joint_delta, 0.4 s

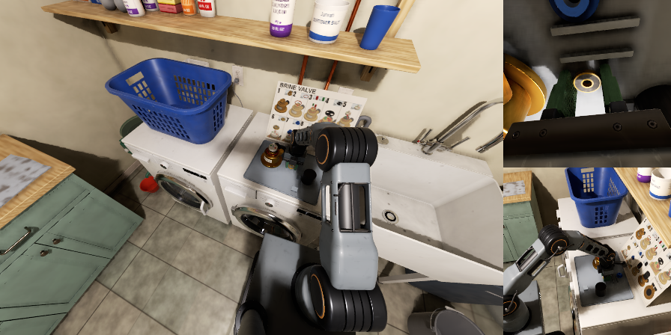R joints -18 49 87 0 44 19, 554 158 17, 0 0 -100, -3 -100 0, 32. Torso joints 530. Base. Camera 9 190 698, 55 19 -81, 32 -95 0

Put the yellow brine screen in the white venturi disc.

R499484503500512499495 B500500500
